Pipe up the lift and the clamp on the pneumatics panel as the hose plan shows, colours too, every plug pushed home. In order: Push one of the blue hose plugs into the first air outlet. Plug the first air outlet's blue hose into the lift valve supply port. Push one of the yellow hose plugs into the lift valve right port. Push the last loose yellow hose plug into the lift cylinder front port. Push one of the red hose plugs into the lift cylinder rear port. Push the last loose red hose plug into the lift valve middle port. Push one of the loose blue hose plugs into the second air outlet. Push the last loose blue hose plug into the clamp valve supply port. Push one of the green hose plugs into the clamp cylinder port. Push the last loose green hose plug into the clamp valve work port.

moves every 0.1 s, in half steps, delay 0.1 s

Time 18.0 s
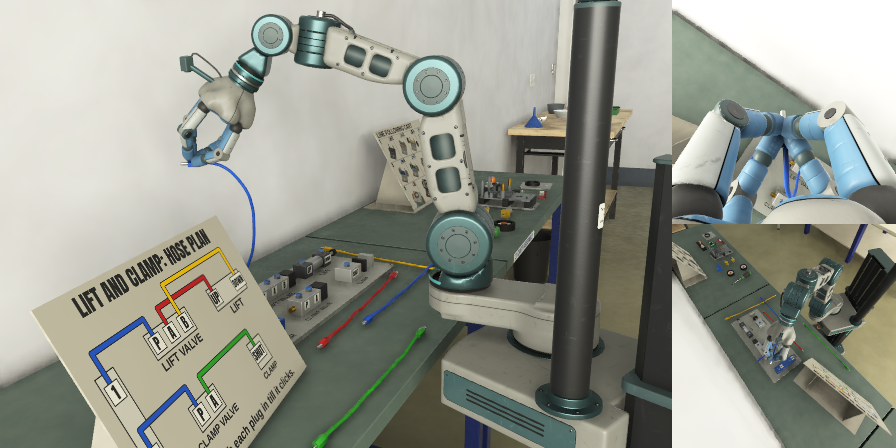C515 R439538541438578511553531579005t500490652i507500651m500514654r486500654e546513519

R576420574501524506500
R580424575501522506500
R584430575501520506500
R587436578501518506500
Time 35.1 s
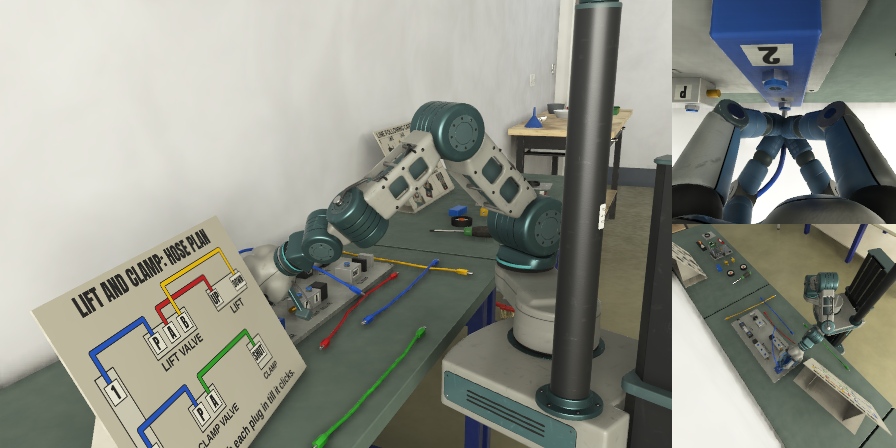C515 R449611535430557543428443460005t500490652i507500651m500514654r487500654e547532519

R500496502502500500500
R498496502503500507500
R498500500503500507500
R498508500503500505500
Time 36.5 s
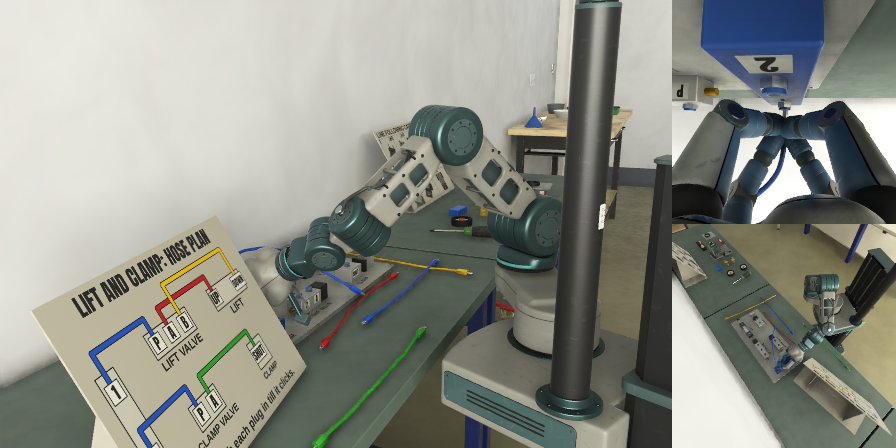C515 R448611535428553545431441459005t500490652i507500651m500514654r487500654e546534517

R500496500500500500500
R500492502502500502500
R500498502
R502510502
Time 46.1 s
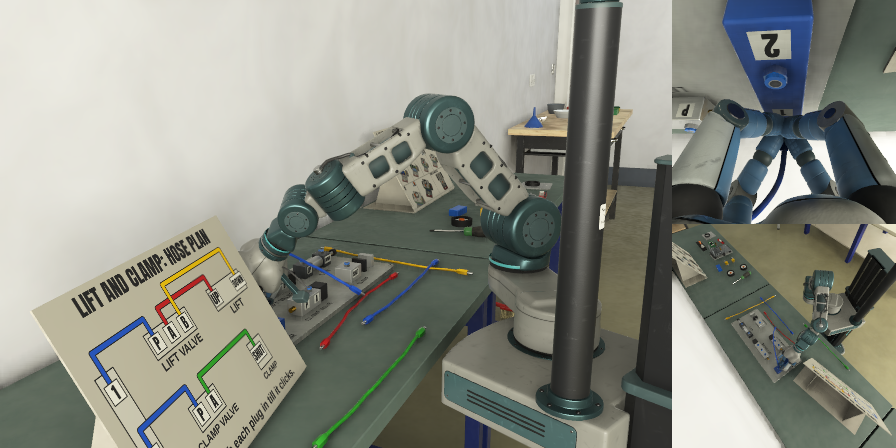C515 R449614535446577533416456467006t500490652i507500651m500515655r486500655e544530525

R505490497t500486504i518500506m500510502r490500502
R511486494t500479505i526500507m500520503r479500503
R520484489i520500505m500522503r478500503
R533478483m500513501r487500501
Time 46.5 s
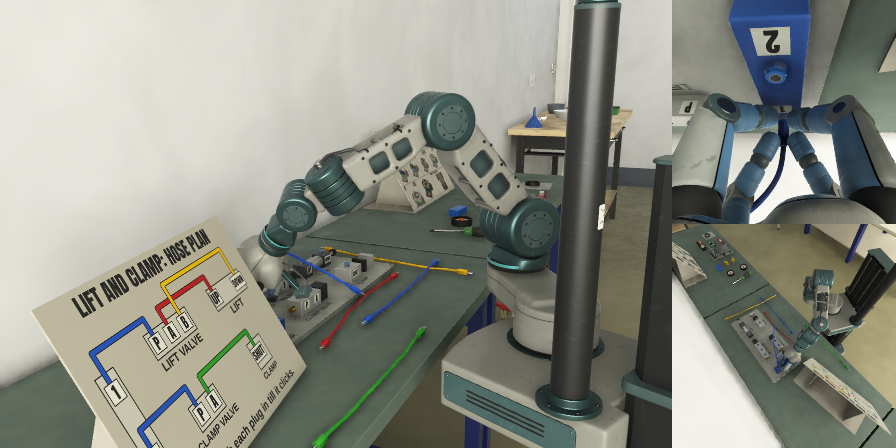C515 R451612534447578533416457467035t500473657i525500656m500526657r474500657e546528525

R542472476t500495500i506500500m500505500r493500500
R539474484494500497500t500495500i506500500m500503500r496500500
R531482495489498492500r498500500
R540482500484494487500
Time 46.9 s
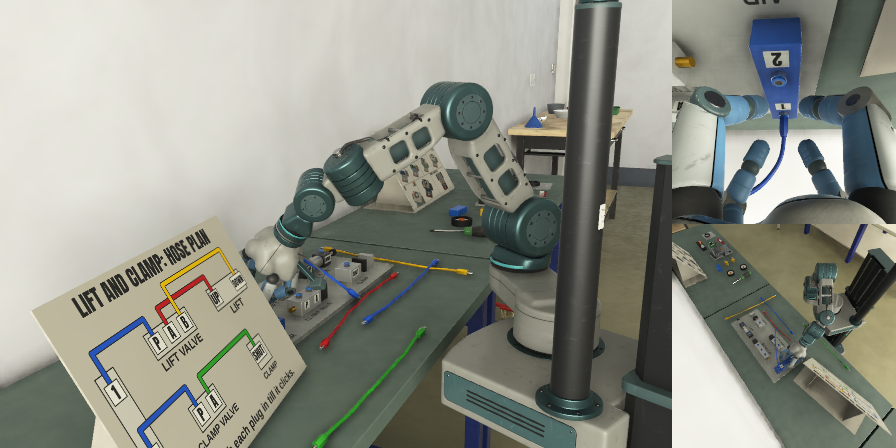C515 R458607530448579531416457468051t500465658i534500657m500535657r463500657e552524525

R559478501480488483500m500501500
R580474504479480481500
R594474510479472479500
R598478519483464477500
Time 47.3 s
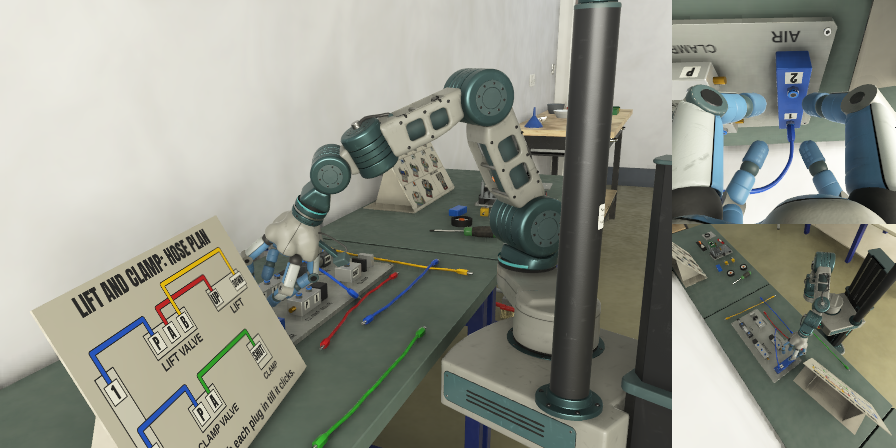C515 R470603530455588516414462466056t500463658i537500657m500538657r462500657e564519532

R597480531489456476500
R586484545495450477500
R578486558497448477500
R567492577499448478500
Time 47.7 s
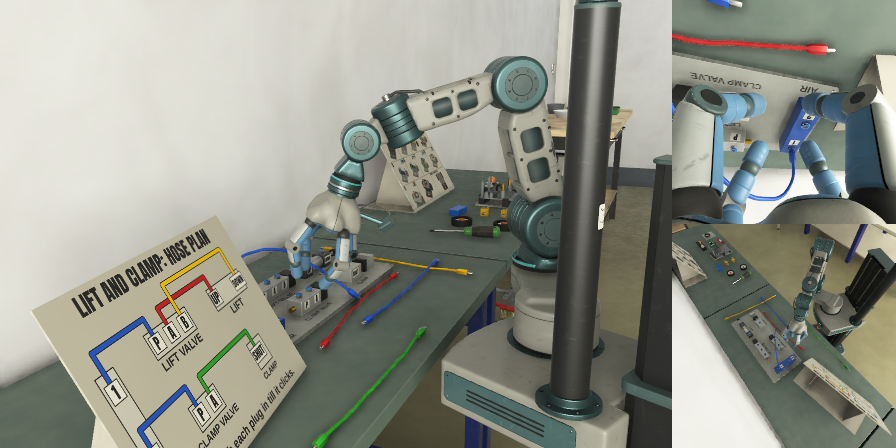C515 R491598535467595498423472443056t500463658i538500657m500538657r462500657e581515539

R557496593503448478500
R543502602507448479500
R534506600509450481500
R523512588510458487500
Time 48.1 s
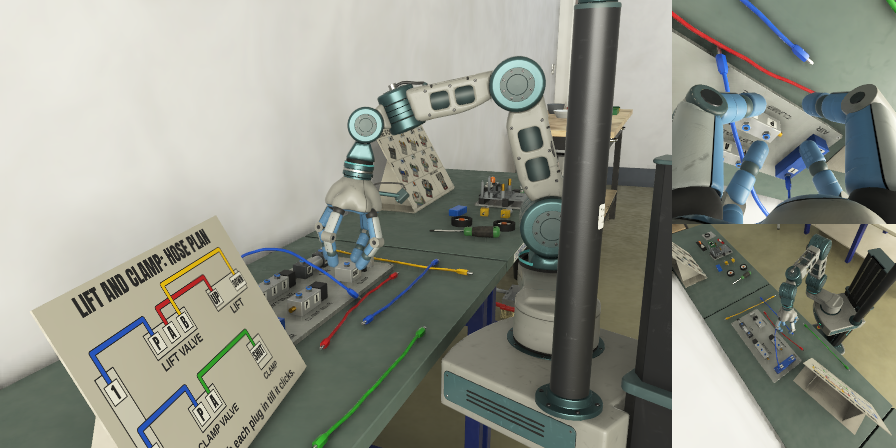C515 R505597556487599491451486414056t500463658i538500657m500538657r462500657e580516546

R517516575511466492500e485516518
R512514556511476496500
R507510537507484497500
R501506520504492499500
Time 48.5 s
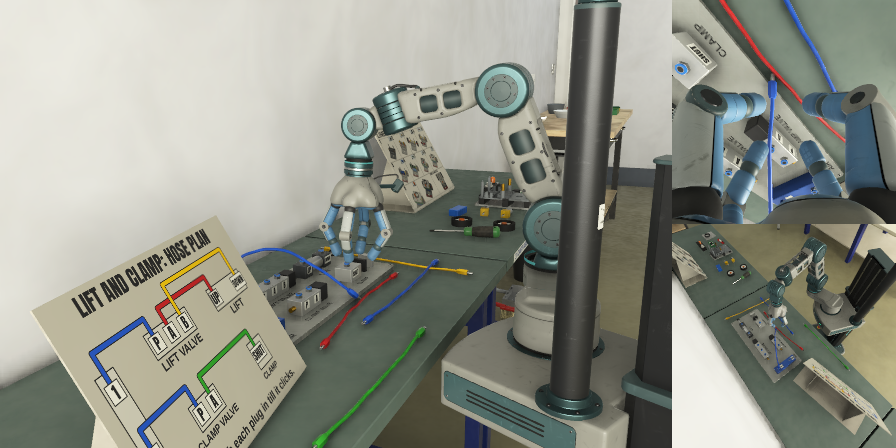C515 R508600571494600495471494404056t500463658i538500657m500538657r462500657e578518549

hold
hold
hold
R496514499t500506500i494500500m500494500r506500500
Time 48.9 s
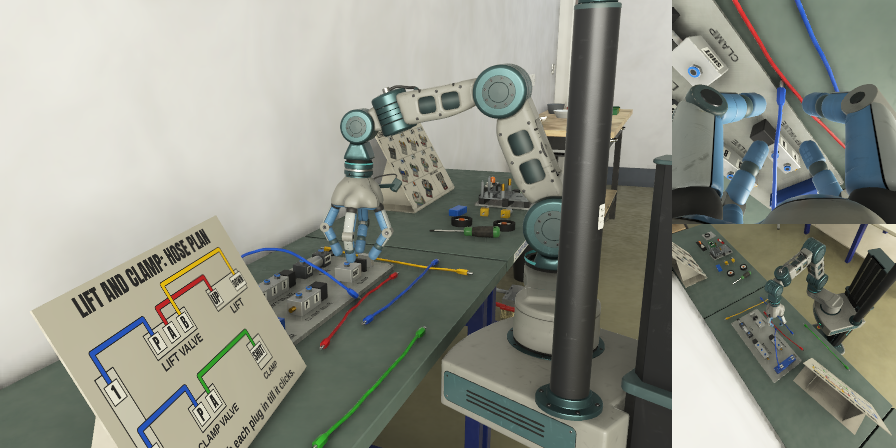C515 R509601572494600496473495404056t500463658i538500657m500538657r462500657e578518549

R494528499503504496500t500512500i488500500m500488500r512500500
R492546499503506492500i488500500m500488500
R488560498503508492500t500504498i494500498m500494498r506500498
R492564499503508494500t500512495i483500493m500483493r517500493
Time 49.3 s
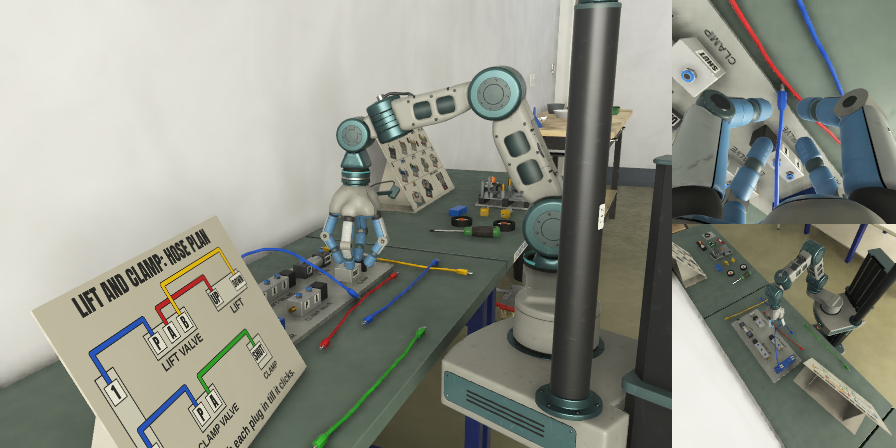C515 R507606572497600498471497404037t500472658i529500658m500529658r471500657e574520550

R496558501505504497500t500504498i495500498m500495498r505500498
R498548500502502498500t500510497i487500495m500487495r513500495
R498538500t500511495i483500491m500483491r517500491
R500524500t500494503i507500504m500507504r493500504
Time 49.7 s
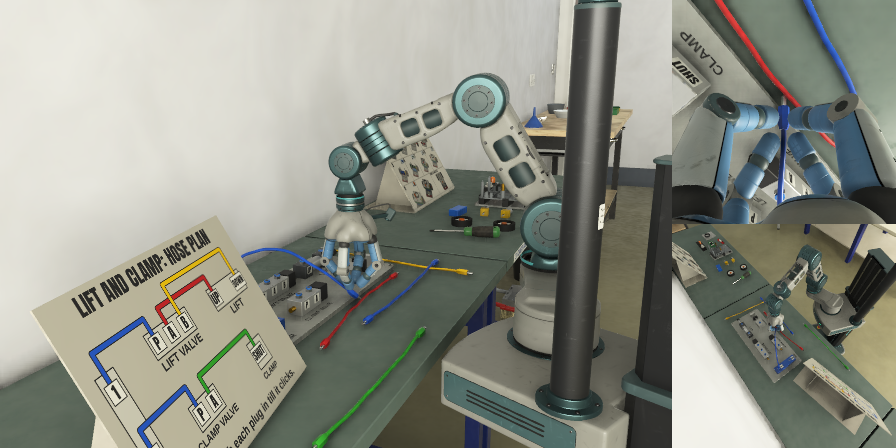C515 R506619572500600499467499406019t500480654i518500654m500518654r481500654e568523551

R500514500t500491505i512500506
Rm500514506r486500506
Rm500507503r493500503
Rt500506500i496500501m500495501r504500501
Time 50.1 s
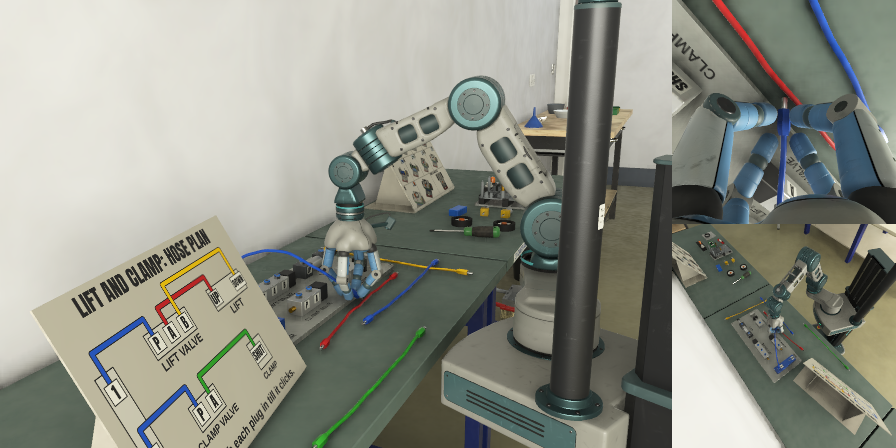C515 R506623572500600499467499406028t500476657i523500657m500524657r476500657e566524551

Rt500513500i489500501m500488500r512500500
Ri488500500m500487499r513500499
Rt500504499i495500498m500494498r506500498
Rt500510493i483500489m500483490r516500490
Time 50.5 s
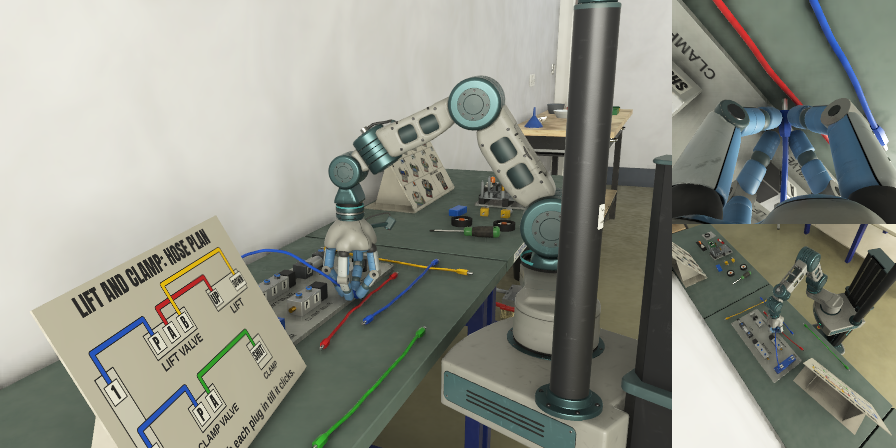C515 R506623572500600499467499406013t500485659i517500659m500517658r484500658e566524551

Rt500518487i472500480m500472481r526500482
Rt500520488i471500481m500470481r528500482
Rt500517491i475500485m500475485r524500486
Rm500475485
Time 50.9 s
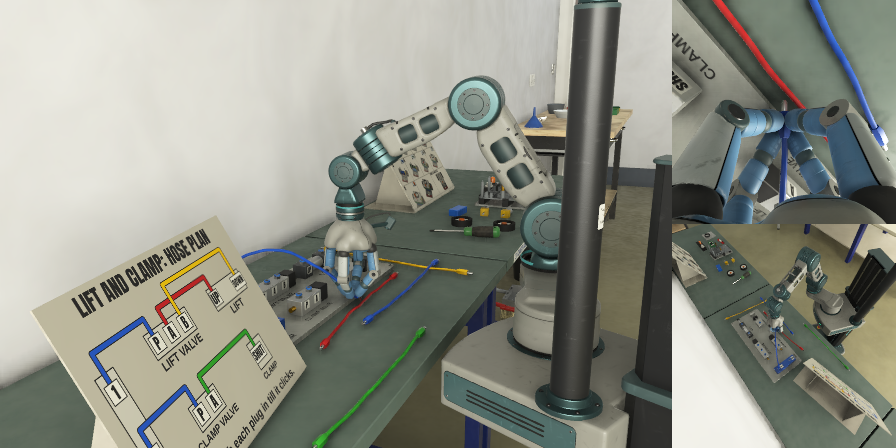C515 R506623572500600499467499406009t500487656i514500656m500514656r486500655e566524551

hold
hold
R498494498
R497486495
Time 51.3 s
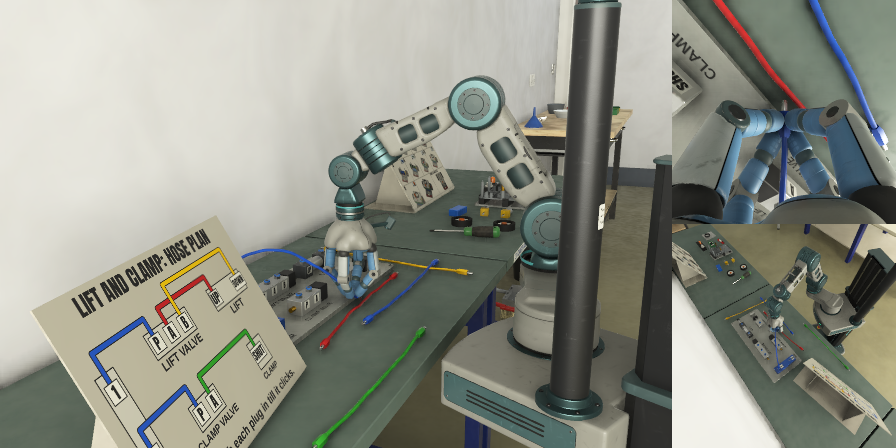C515 R506622572500600499467500406009t500487656i514500656m500514656r486500656e566524551

R495476493499504504500
R491468491499508508500
R480458487500510510500
R462450482502512512500
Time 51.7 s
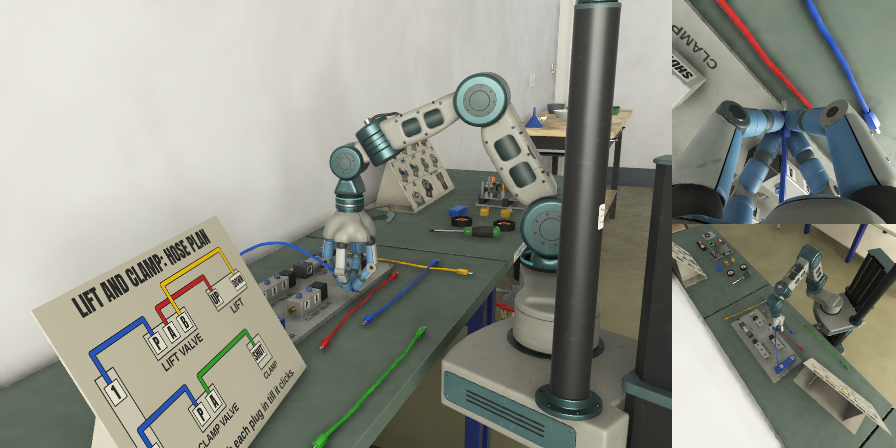C515 R504617570496600499463498407009t500487656i514500656m500514656r486500656e569522550

R441448475499514518500
R428452471496512524500
R410458476491508531500
R397462487486504536500t500519488i472500481m500471481r527500482e486512514
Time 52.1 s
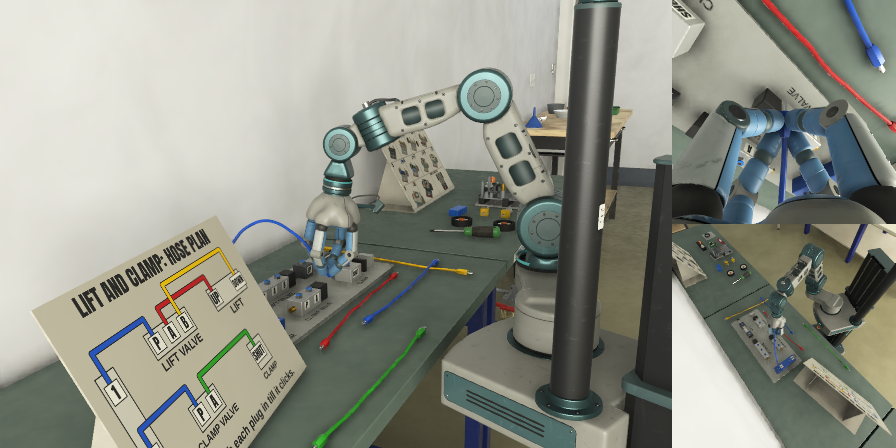C515 R490606565481598499456491411009t500487656i514500656m500514656r486500656e569520548

R393474498484500540500t500521487i469500478m500468478r530500479e476522525
R396488505481498544500t500523485i466500475m500465475r533500476e473526532
R409498511482498542500
R429504516483498534500
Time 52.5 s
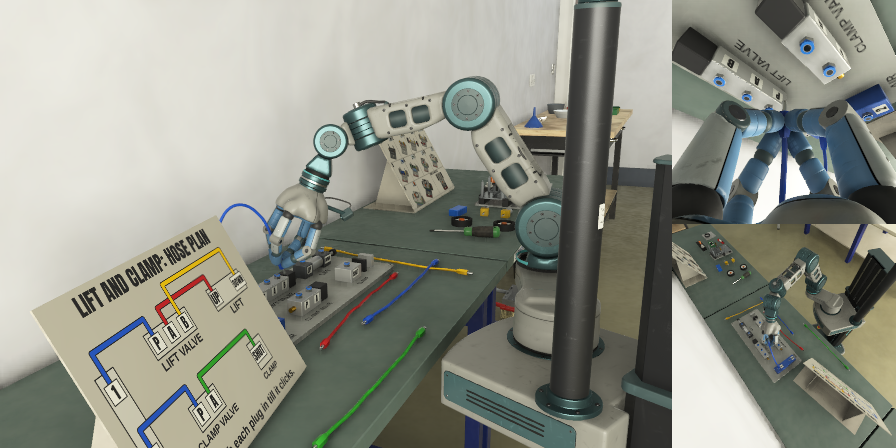C515 R467601564454588488462468413008t500487656i514500656m500514656r487500656e564524552

R449510515488498527500
R466514511493498519500
R483516506496500512500
R495514503t500521487i469500478m500468478r530500479
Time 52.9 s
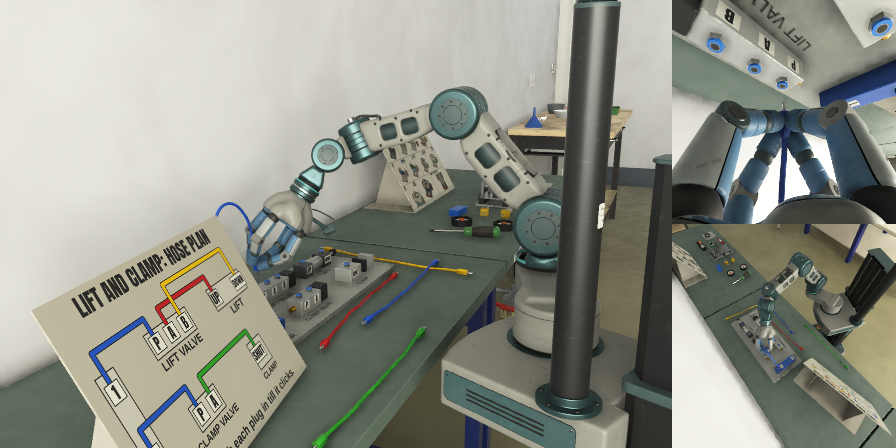C515 R457603566441578481469456416008t500487656i514500656m500514656r487500656e559529558

Rt500516491i475500485m500475485r523500486
R502504500
Rm500475484
Rr524500485
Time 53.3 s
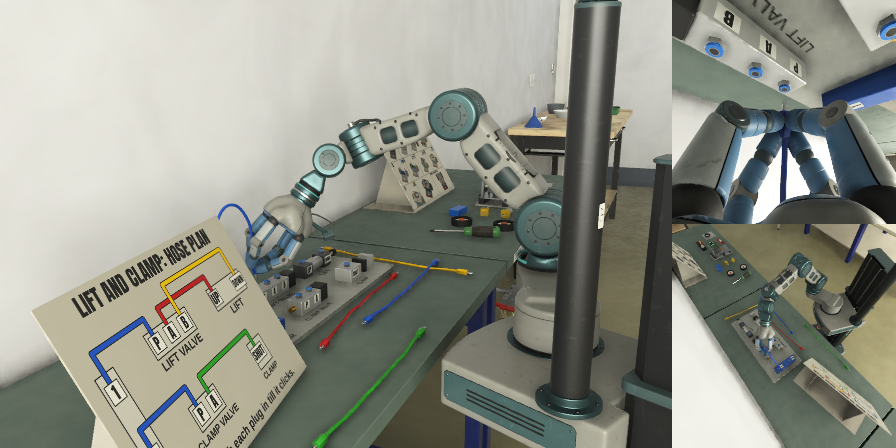C515 R457604566440577481469455416008t500487656i514500657m500514657r486500656e559530559

hold
R500508500
R498518500498500498500
R498524500
R498522500
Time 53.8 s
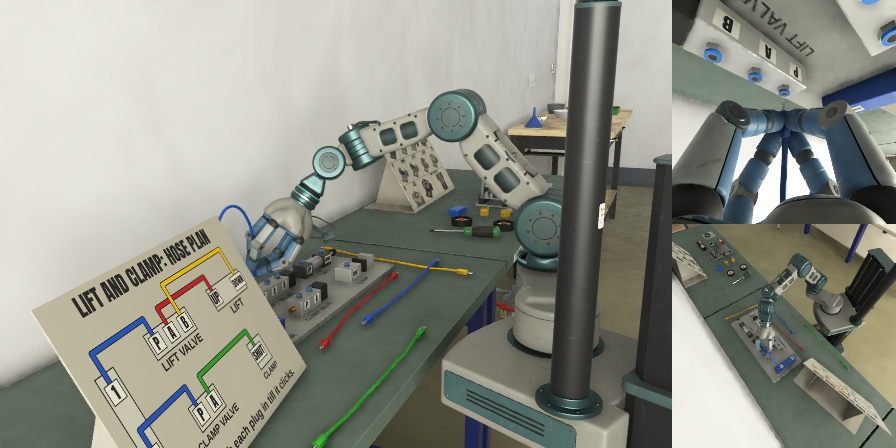C515 R456607566440578480469455416008t500487656i514500657m500514657r487500656e557531559

R500518500
R500514498
Rt500517490i474500483m500473483r525500484
Rt500520488i470500479m500470479r529500480
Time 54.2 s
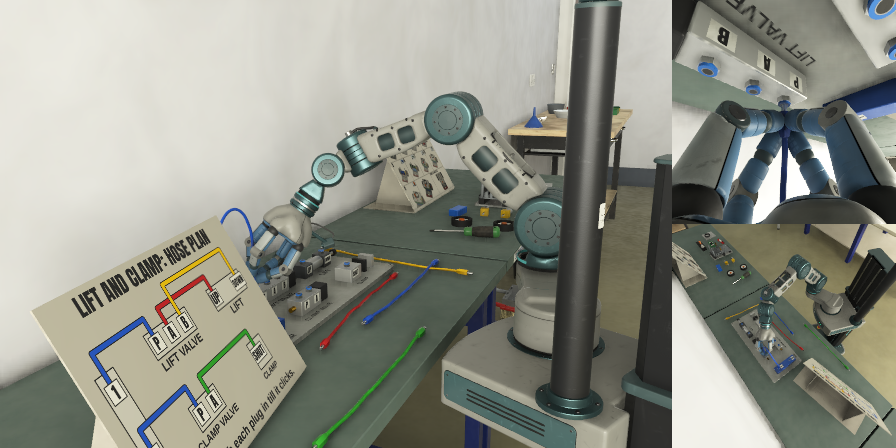C515 R456610566440578480469455416008t500487656i514500657m500514657r487500656e557531559

R500506500t500522486i467500476m500467476r532500477
Rt500523485i466500474m500465474r533500476
Ri466500475
hold
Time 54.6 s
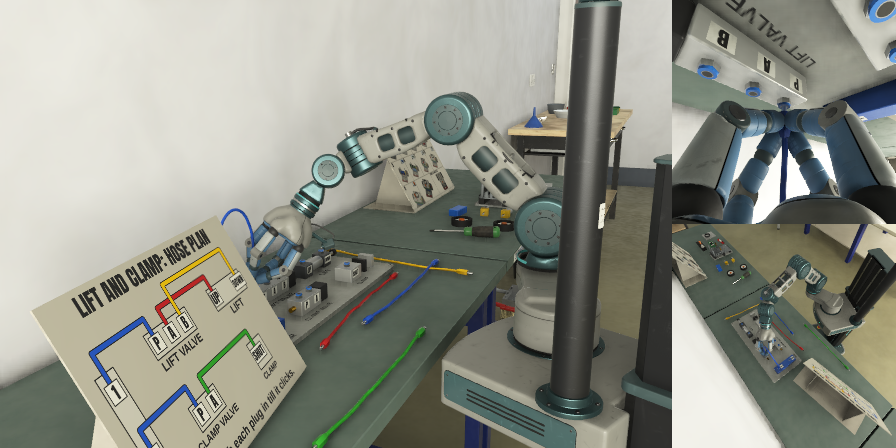C515 R456610566440578480469455416007t500487656i514500656m500514656r487500656e557531559

hold
R498512500
R498520500
R498526500
R498530500
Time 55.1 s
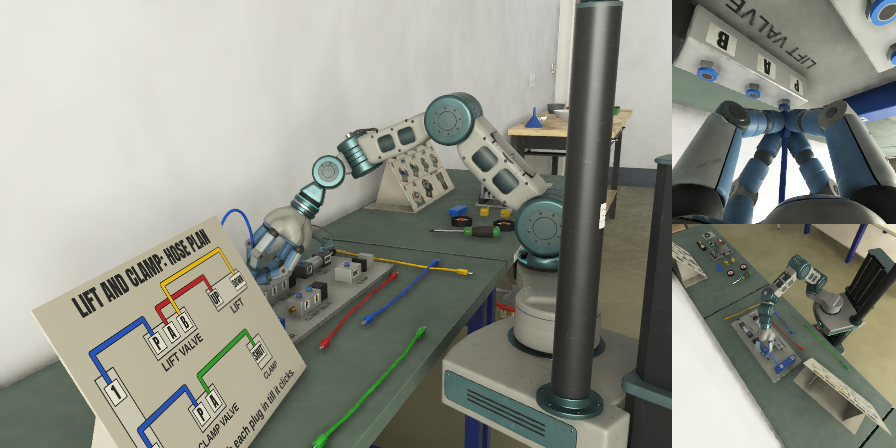C515 R456611566440577480469455416007t500488656i514500656m500514656r487500656e557532560

R498530500
hold
hold
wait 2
R496510499t500519488i470500478m500469478r529500479
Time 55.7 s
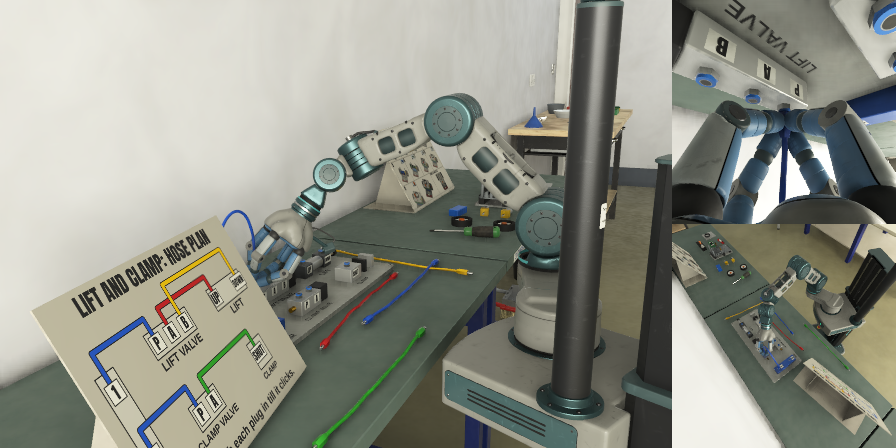C515 R456612566439577480470454416007t500488656i514500656m500514656r487500656e556532560

R498498500t500508494i484500489m500483489r516500490
R496496499t500488500i509500499m500508499r491500500
R498494500t500491502i508500501m500508501r491500502
R510488501t500478503i521500502m500521502r478500503
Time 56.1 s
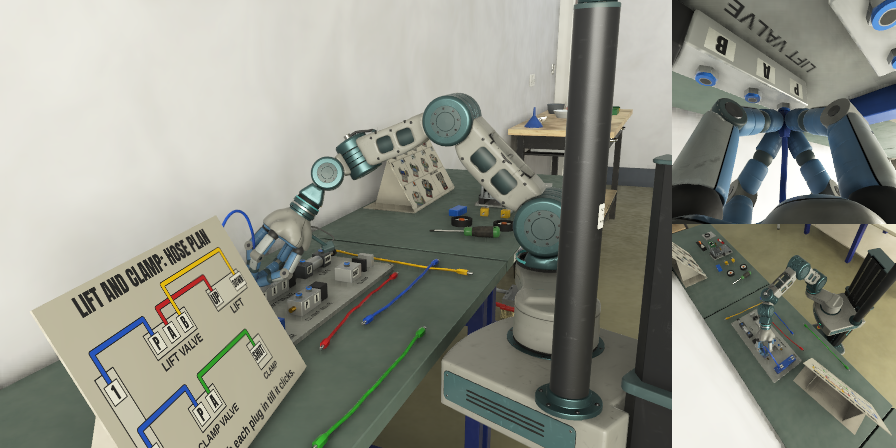C515 R456611566440578480469455416018t500480656i518500655m500518655r483500655e556532560

R523482506t500485502i518500502m500518502r482500502
R539476512t500490500i512500501m500512501r488500501
R545472513498500500500i504500500
R535480507496504497500t500496500i504500500m500504500r496500500
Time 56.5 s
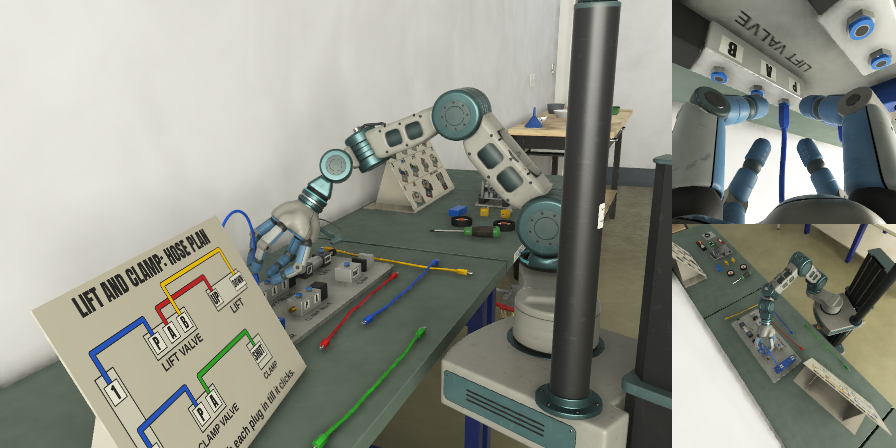C515 R463606568440578480469455417049t500466657i534500658m500534658r466500658e563528559

R522492503493508495500
R518496503489516492500t500497500
R523494506483522489500i501500500
R532490505478530487500
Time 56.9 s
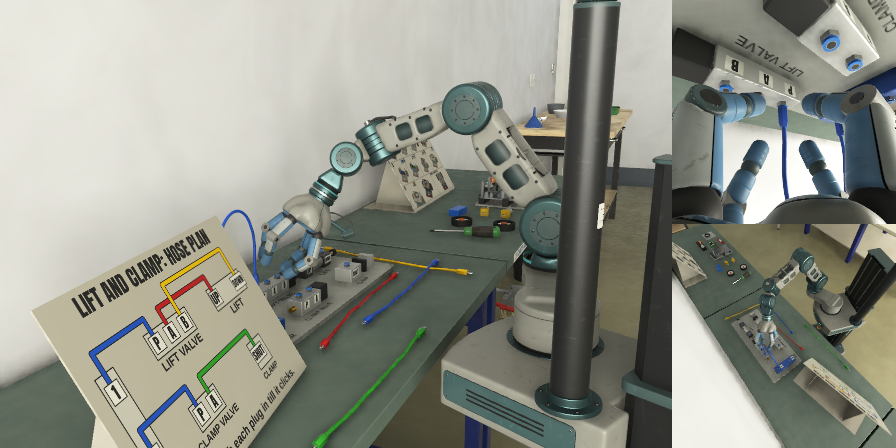C515 R468604569442579480457450425055t500462657i537500658m500537658r463500658e567526559

R538492506474536484500
R542490504472538482500
R544488503471540479500
R543486498468540481500
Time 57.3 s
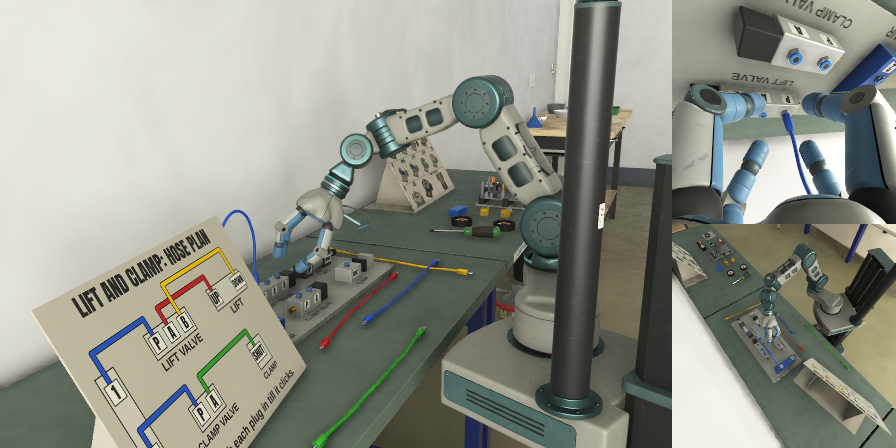C515 R477602570447582480432445452056t500462657i537500658m500537658r463500658e572523558

R544488488466540481500
R543488480464538481500
R543488472463536480500
R540488465462534482500
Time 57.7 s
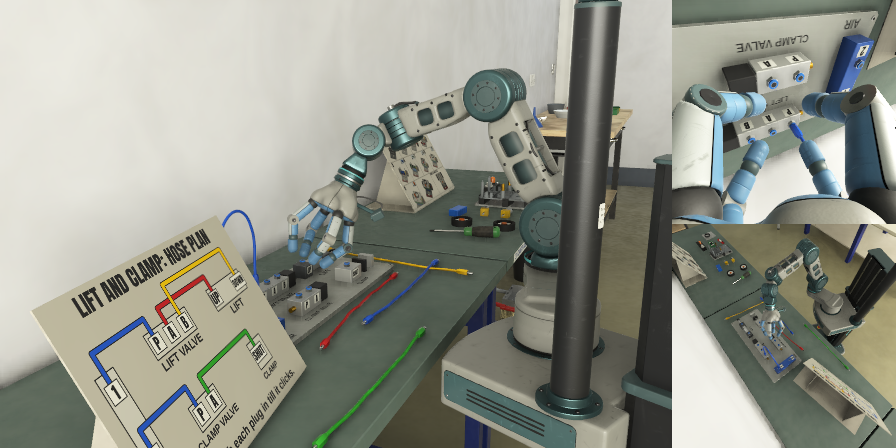C515 R487599566452583473415448489056t500462657i537500658m500537658r463500658e577520557

R538488461462534482500e520500499
R534490461463534480500
R534492465463534478500
R529496470463534476500
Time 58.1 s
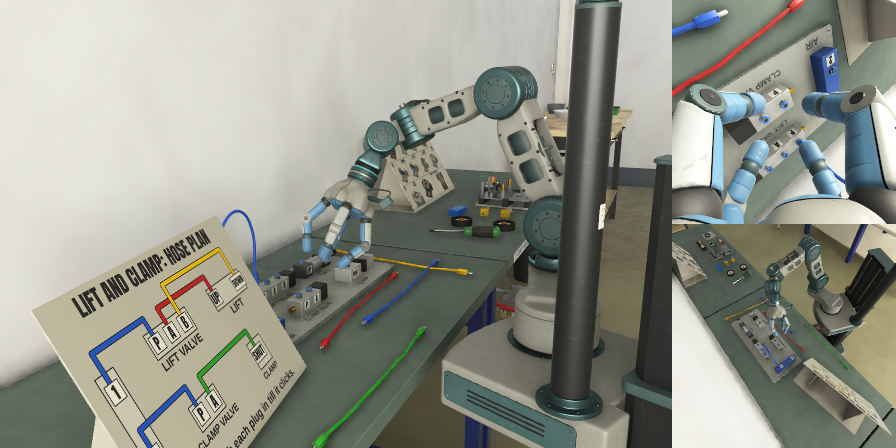C515 R494597558455582464411460521056t500462657i537500658m500537658r463500658e580520556

R528502474465536477500
R527504480467536475500
R527504482468536473500
R525510482468534471500
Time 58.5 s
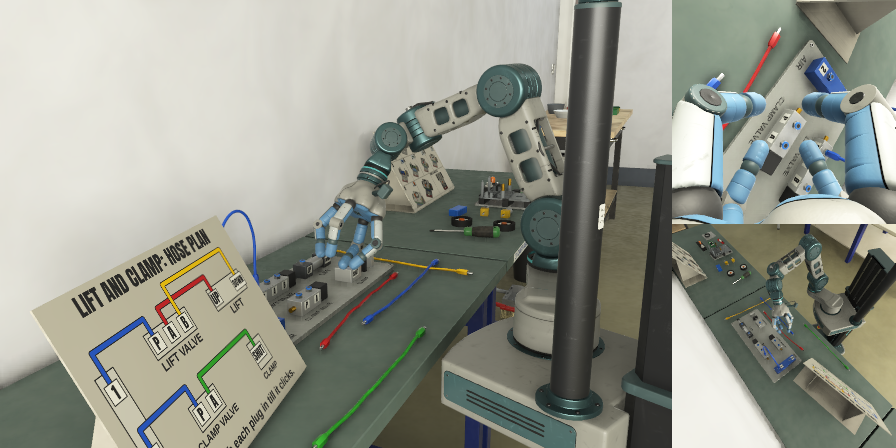C515 R501597552459579454417489555056t500462657i537500658m500537658r463500658e582519556

R527516482470534471500
R529522482470534471500
R529526484468534469500
R529530484470532471500
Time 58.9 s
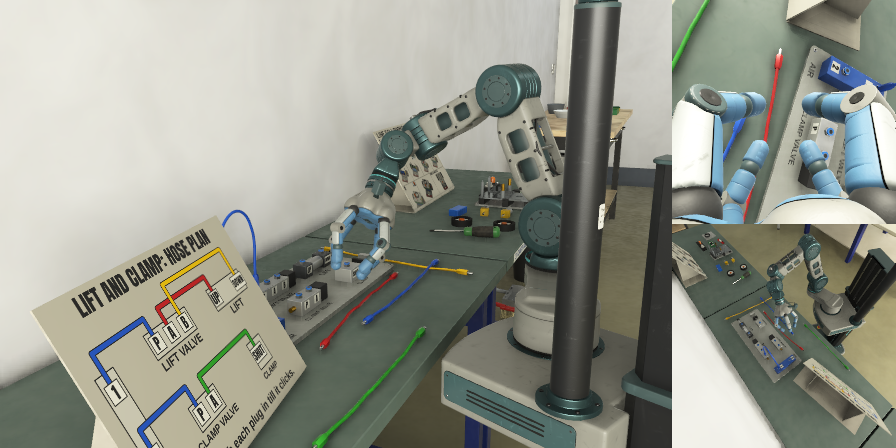C515 R507602548464576446436521574056t500462657i537500658m500537658r463500658e581519558

R526530486472530474500
R524524487475526476500
R518520491481522481500
R511516492486516486500
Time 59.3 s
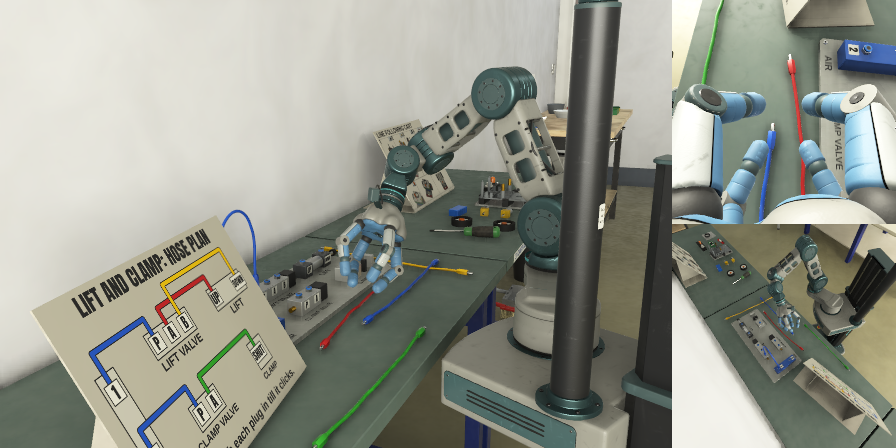C515 R512607546465572440455543578056t500462657i537500658m500537658r463500658e581520560

R509510493491510491500
hold
hold
R502500500
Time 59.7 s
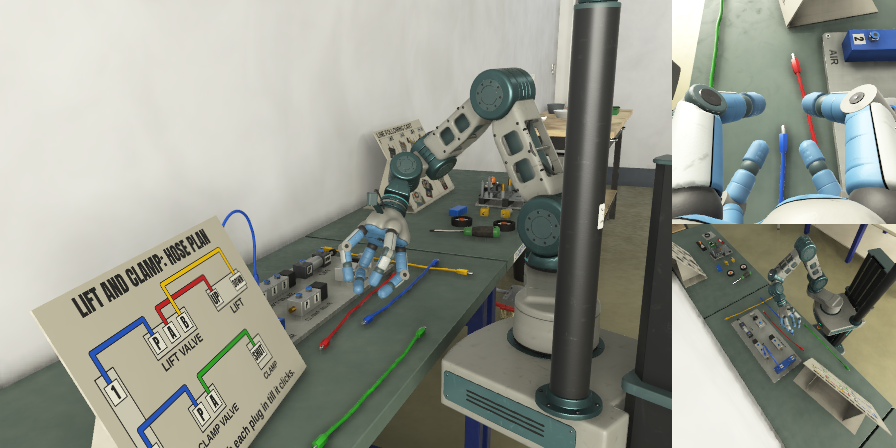C515 R513608544465571439463550579056t500462657i537500658m500537658r463500658e581521561

hold
R500502500t500505500i495500500m500495500r505500500
R500514500
R498528498t500505500i495500500m500495500r505500500
R500542498500502500500t500505500i495500500m500495500r505500500
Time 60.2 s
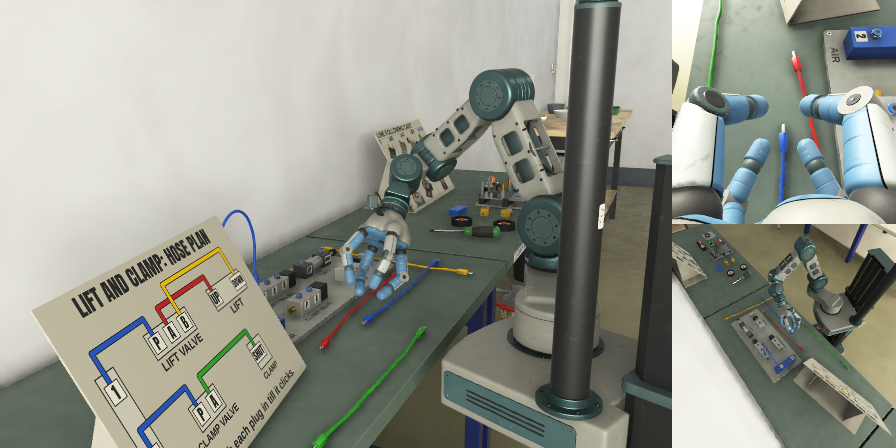C515 R514611544465571439463550578048t500467657i534500658m500534658r466500658e580521562

R500552498t500505500i495500500m500495500r505500500
R500548498500502500500t500506498i490500497m500490497r510500497
R500538498t500502500i498500500m500498500r502500500
R502526500t500506498i490500496m500490496r510500496
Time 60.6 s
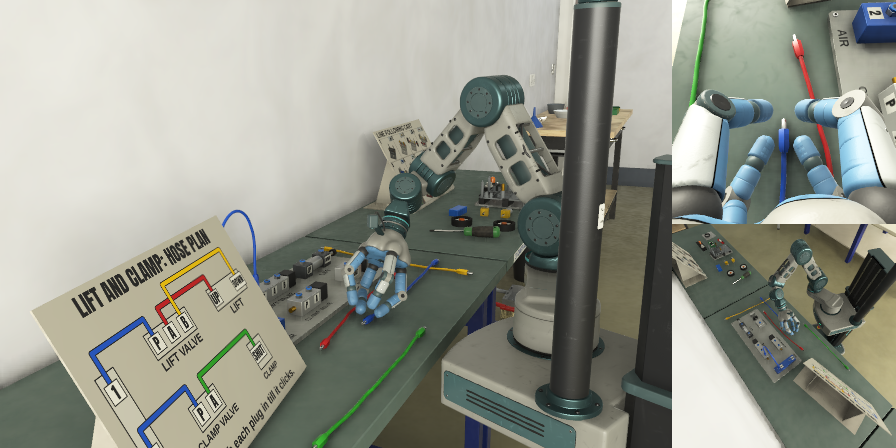C515 R513621544465571439464550579034t500473657i527500657m500526657r474500657e576524565

R500516502t500498501i502500501m500502501r498500501
Rt500499501
R500502500t500503501i499500502m500499502r501500502
R500506500t500503500i499500500m500501501r499500501
